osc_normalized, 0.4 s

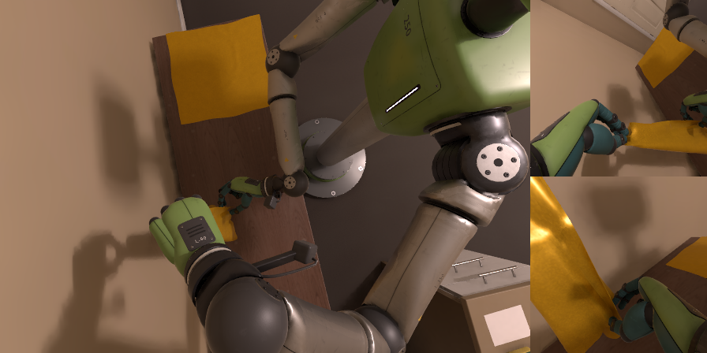R 545 223 138, 62 54 -57, 66 -75 1, 20, tips 15 30 123, 24 65 125, 6 65 125, -10 40 65, -21 39 59. L 563 245 469, 45 12 -88, -24 97 1, 0, tips 16 -41 125, 25 -49 125, 8 -50 126, -10 -43 56, -22 -42 51. Camera 427 224 885, -1 -10 -100, -99 17 -1

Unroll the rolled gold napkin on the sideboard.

[0.002, 0.001, -0.001, 0.000, 0.000, 0.000, 0.75, 0.000, 0.019, 0.008, -0.001, -0.022, 0.000, 0.000, -0.018, 0.001, 0.000, 0.007, 0.007, -0.003, 0.000, 0.004, 0.000, 0.000, 0.000, 0.000, 0.000, 0.000, 1.00, 0.000, 0.000, 0.000, 0.000, 0.000, 0.000, 0.000, 0.000, 0.000, 0.000, 0.000, 0.000, 0.000, 0.000, 0.000]
